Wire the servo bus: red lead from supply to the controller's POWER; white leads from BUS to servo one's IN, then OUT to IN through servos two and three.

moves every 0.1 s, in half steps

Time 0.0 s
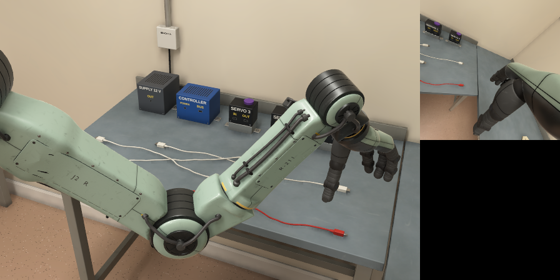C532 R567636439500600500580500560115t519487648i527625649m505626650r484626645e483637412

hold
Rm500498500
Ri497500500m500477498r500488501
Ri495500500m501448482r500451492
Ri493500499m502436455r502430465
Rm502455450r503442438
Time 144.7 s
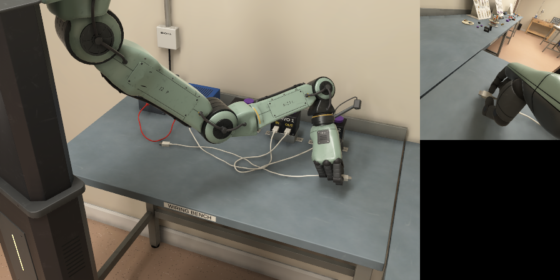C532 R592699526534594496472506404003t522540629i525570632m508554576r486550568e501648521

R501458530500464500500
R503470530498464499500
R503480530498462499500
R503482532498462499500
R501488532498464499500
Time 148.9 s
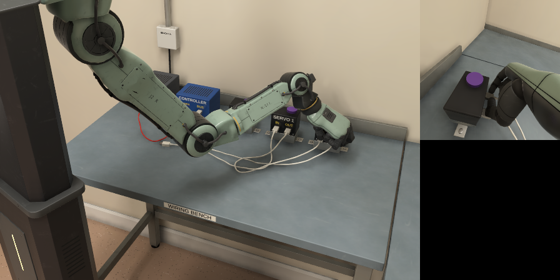C532 R597697568515594530584504446003t517541628i524571632m508554576r486552568e488658521

hold
hold
R498502514500496500500
R497502510500492500500t507521488i505477485
R496504507500490500500t502507497i501491496
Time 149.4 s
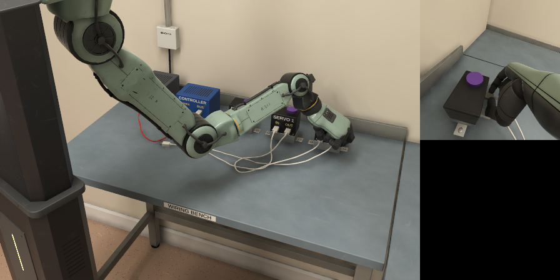C532 R597697568514594531586504448003t517541628i524571632m508554576r486552568e488658520

R494502505500492500500t499500500i501500500
Rt499499500i500501500
R497502503
R497498501t500497500i500500499
R497492501t500495500i500502499
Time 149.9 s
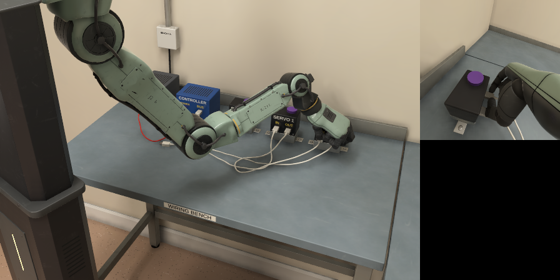C532 R596697569513594531587504451006t517540628i524574632m508554576r486552568e487659519

R495478496t502492500i500506498m500499504r500498503
R493464487t503493501i499508498m500498508r500497507
R489460476t504497501i499504499m500498509r500497508
R487464469t503500501m500499508r500499507
R490480478t502501500m500500506r500499505
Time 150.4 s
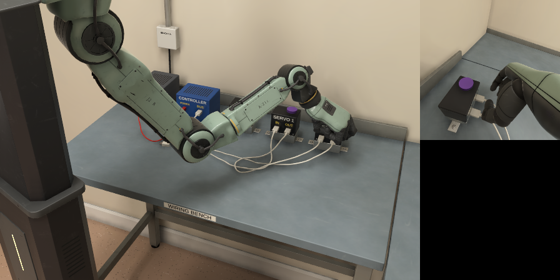C532 R594688563514594531587504451014t521533629i523580630m508552586r486549577e486660517

Ri500499500
Rt501500500
R501500503r500500501
Rm500500501
hold
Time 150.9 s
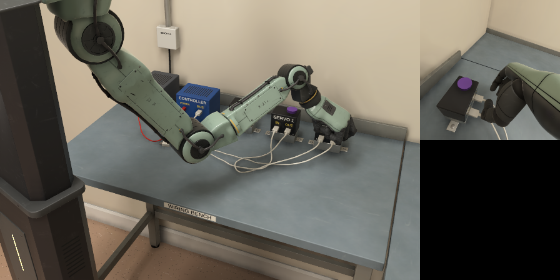C532 R594688563513594531587504451013t522533629i523579630m508552589r486548580e486661517

R489500503500494500500t500497500i499503500
R469502505500486500500
R450506507500476500500t500497500i500502500
R432508510500468500500i500501500
R422508514501466498500
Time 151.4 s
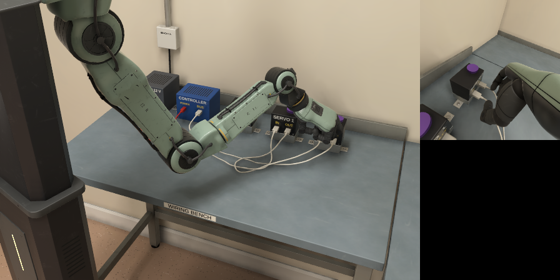C532 R581689565507594533595503469018t522530629i523582630m508552590r486548580e478666513

R421508513501464498500
R422508514500462500500
R422506514499464502500
R422504514499464502500
R421502513502462501500
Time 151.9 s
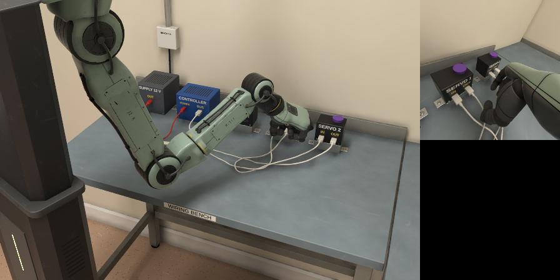C532 R559690569497594533600502503018t522530629i523583630m508552590r486548580e464672506

R420502515502462501500
R422502516502464501500
R422502516501464503500
R421502513499462502500
R421500513499462502500
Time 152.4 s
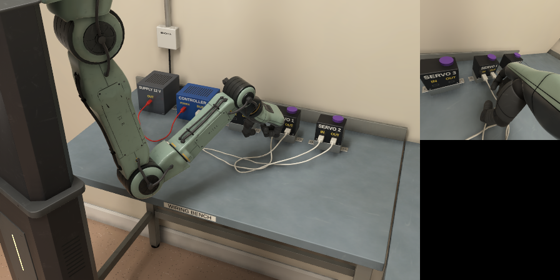C532 R536691573487594530593501537018t522530629i523583630m508552590r486548580e453676500

R422500516501462503500
R420502515501462503500
R420502515502464501500
R420504515502464501500
R420504515499462502500
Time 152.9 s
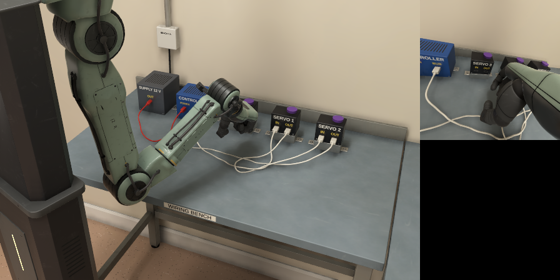C532 R514691577478594524575501567018t522530629i523583630m508552590r486548580e445677496

R422504516499462502500
R422508516501462503500
R420510515501464503500
R420510515501464503500
R420512515501462503500
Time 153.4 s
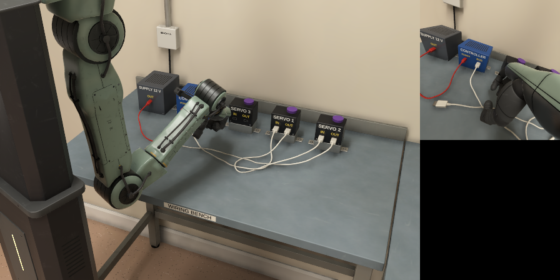C532 R492693581471594515547500588018t522530629i523583630m508552590r486548580e440678493

R420516515501462503500
R424522514499466502500
R431526512499470502500
R446526511501476503500
R465524506501484503500
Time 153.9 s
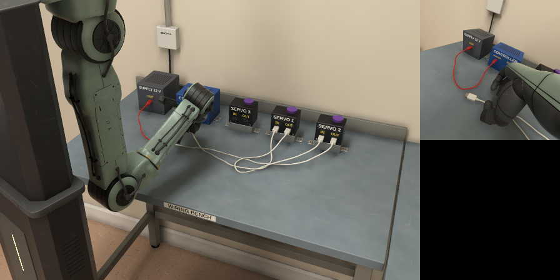C532 R474699584467594507521500598018t522530629i523583630m508552590r486548580e437678490

R480520504501490503500
hold
R497504501
R500502500500500500500
hold
hold
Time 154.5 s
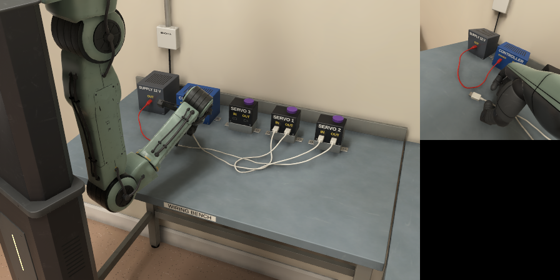C532 R472702584466594506518500598018t522530629i523583630m508552590r486548580e436678490

hold
hold
R487506502t500501500i500499500
R473516506t501505498i501495498m500500498r500500499
R467524506t500501500i500499500m500501500r500501500
R471528506t500504499i500496499m500500499r500500499
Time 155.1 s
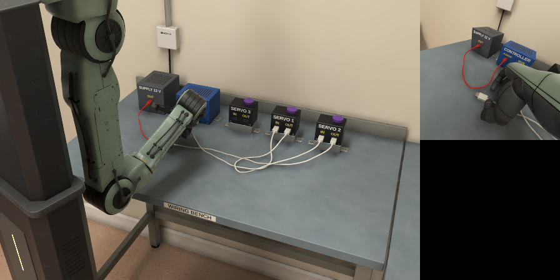C532 R466705585466594506518500598015t522533628i523580630m508553589r486549579e434678487

R482526503t501509497i502491497m500500497r500500497
R494520500t500499500i500499500m500500501r500500501
R500510500i499504502
Rt499494502r500500502
Rt500498501
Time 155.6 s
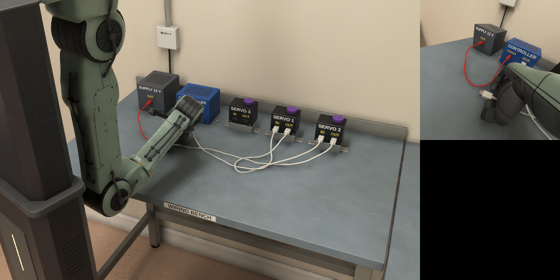C532 R465709585466594506518500598015t522532628i523580631m508553590r486549580e433678485

Rt500501501i500498500
Rt500504501i501495500
Rt500505500i501495500
Ri501495500
Ri500495500
Rt500501500i500495500
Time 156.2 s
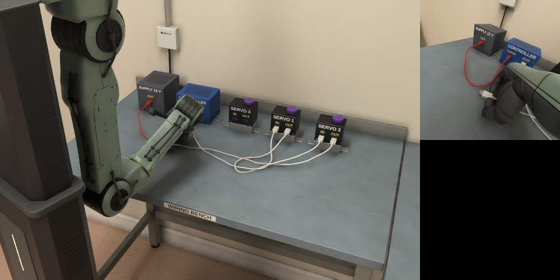C532 R465709585466594506518500598007t522537629i524573631m508553590r486548580e433678485

Rt500502500i501495500
Rt500498500i500499500
Rt501510495i502489494m500500498r500500498
Rt502522489i504479487m500499496r500500496
Rt504529483i506474481
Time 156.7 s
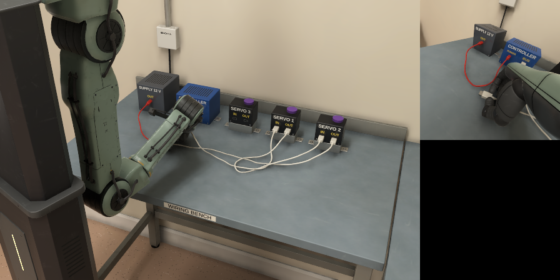C532 R465709585466594506518500598004t522539628i524570631m508552588r486549578e433678485

Ri506473481m500500496r500500496
Rt504529483m500500496r500500497
Ri506472480m500500496r500500497
Rt504530482i506471479m500500496r500501497
R500498500
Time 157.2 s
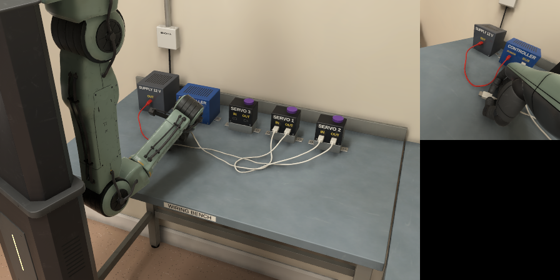C532 R465709585466594506518500598002t522540629i525570632m508552581r486549572e433678485

R506480502500506500500m500500496r500501497
R513458504500514500500
R522450505500524500500t505530481i506470477m500501497r500501497
R530452505500532500500
R534460506500534500500
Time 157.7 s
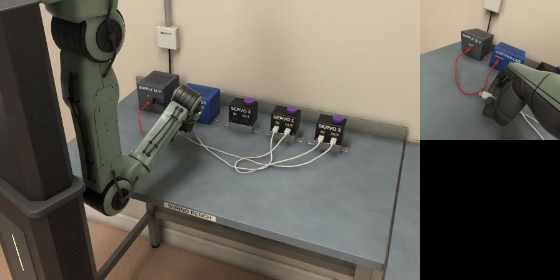C532 R470699586468594512534500594002t521540629i525570632m508553577r486550568e433678486

R533470508501534498500m500501499r500501499
R531478508501534498500
R532484506500536500500
R532486506500536500500
R533488508501534498500
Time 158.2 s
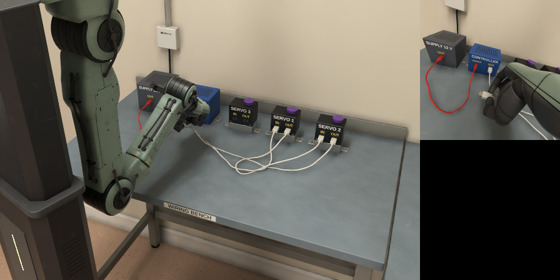C532 R479693589473594522564500577003t521540629i525570632m508554576r486551567e434678486

R533490508501534498500
R532494506501536498500
R532496506501536498500
R531496508500534500500
R531498508500536500500
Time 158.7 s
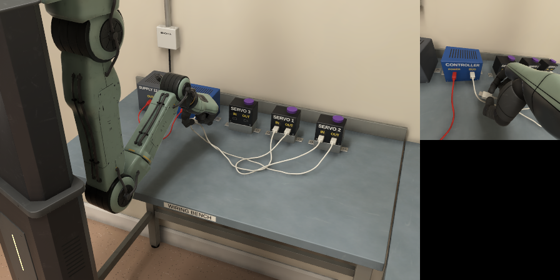C532 R488691591483594530586499552003t521540629i525570632m508554576r486551567e436678488

R531498508501536498500
R531500508501534498500
R531502508500534500500
R531502508500536500500
R531504508499536497500
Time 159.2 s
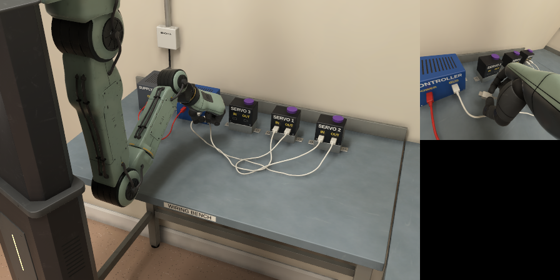C532 R498691593494594535598499520003t521540629i525570632m508554576r486551567e438678494

R531504508499534497500
R531506508500534500500
R531506508500536500500
R531506508498536499500
R531508508499534497500
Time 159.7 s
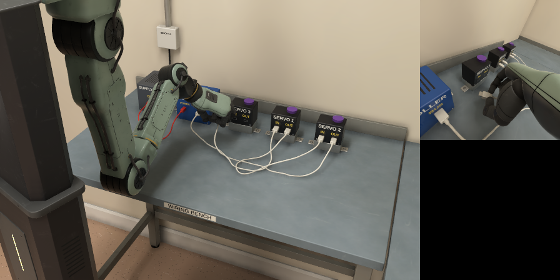C532 R507693595506594534599499486003t521540629i525570632m508554576r486551567e442677504

R531510508501534498500
R531512508500536500500
R529512507500534500500
R523514507498526499500
R517516505498518499500
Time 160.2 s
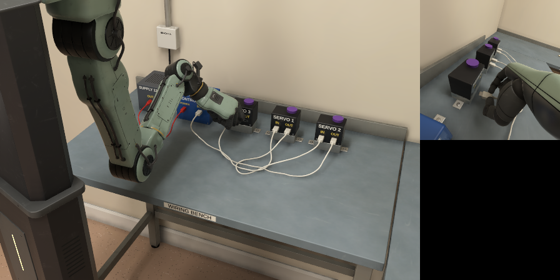C532 R516696597517594531590498457003t521540629i525570632m508554576r486551567e446674514

R510512503500510500500
R504504501500504500500
hold
hold
hold
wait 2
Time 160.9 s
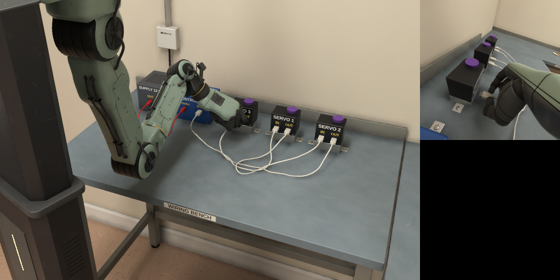C532 R517698597518594530588498452003t521540629i525570632m508554576r486551567e447674516

R499500502500506500500
R501500504502512501500
R503500505
R503500505500502500500
R502498507
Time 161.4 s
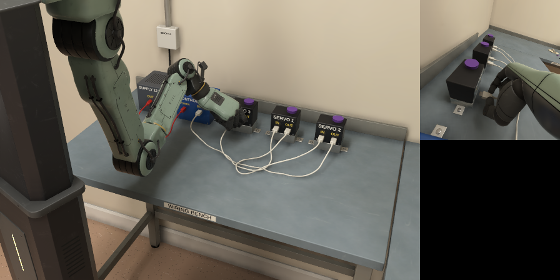C532 R517698598520594529585498447003t521540629i525570632m508554576r486551567e448673518

R503498509
R505500510
R505502510
R503500509
R505498512500502500500
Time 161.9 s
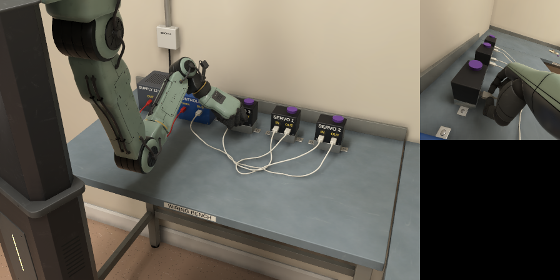C532 R518698601520594529585498447003t521540629i525570632m508554576r486551567e449672520

R505500516
R507500519500502500500
R506500521
R508500521
R507502519500500500500
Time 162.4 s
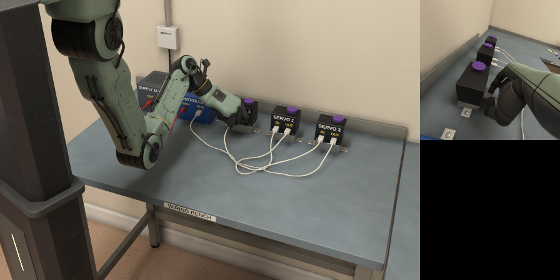C532 R519697603520594528584498446002t518541628i525570632m508554576r486551567e450671524

R507502517
hold
hold
hold
R503502509500496500500
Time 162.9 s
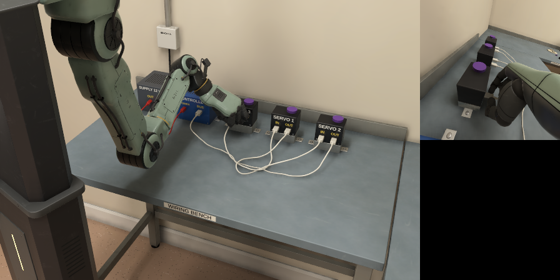C532 R520697603521594529584498445002t517541628i525570632m508554576r486551567e450671524

R501502504500492500500t507523487i505475484
R499502502500490500500t502508497i501491496
R498502499500492500500t499500500i500501500
R498500499t499499500
Ri500501500
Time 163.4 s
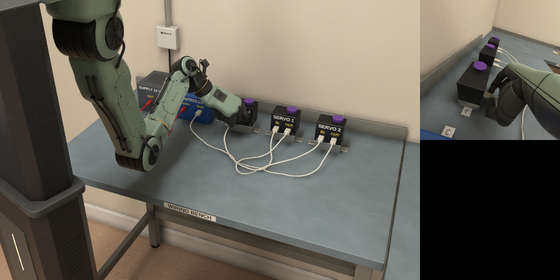C532 R519697603519593530587498450004t517540629i524572633m508554576r486551567e449672521

R500498500t500499500i500501500
R501492498t500497499i500503499
R497478495t502493499i499507498m500499504r500499503
R494464486t503493500i499508498m500499507r500499506
R483452466t504496501i499504499m500500507r500499506
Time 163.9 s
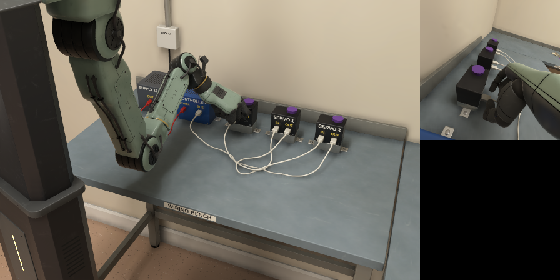C532 R519693602519593530587498450013t519534628i524579631m508553580r486550570e449672521

R475446446t503500501m500500507r500499507
R472444437m500500506r500499506
R472446435m500499505r500499505
R475454444
R481464459r500499501
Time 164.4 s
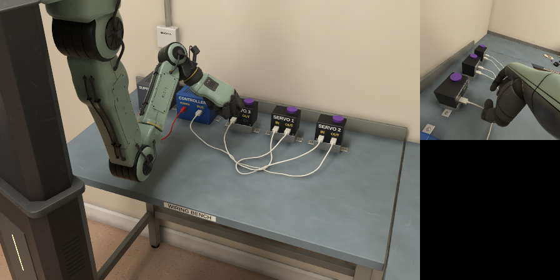C532 R511678586519593531587498450014t522533629i523580631m508552589r486549579e446674513

R489480476m500500501
R497492491
hold
hold
R500500500
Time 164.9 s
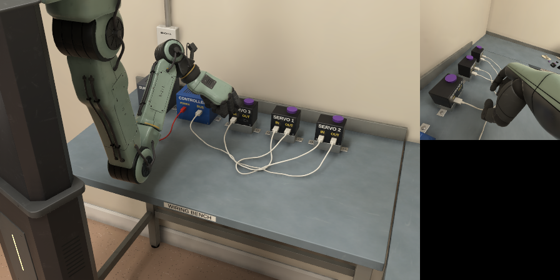C532 R510675582519593530587498450013t522534629i523580631m508552590r486548579e445675512

hold
hold
hold
hold
hold
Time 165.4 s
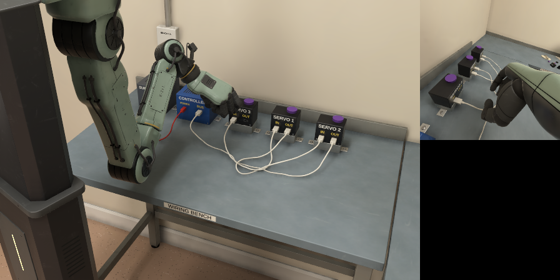C532 R510675582519593530587498450013t522534629i523580631m508552590r486548579e445675512

hold
hold
hold
hold
hold
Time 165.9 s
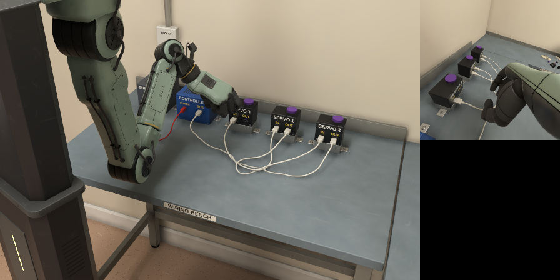C532 R510675582519593530587498450013t522534629i523580631m508552590r486548579e445675512

done
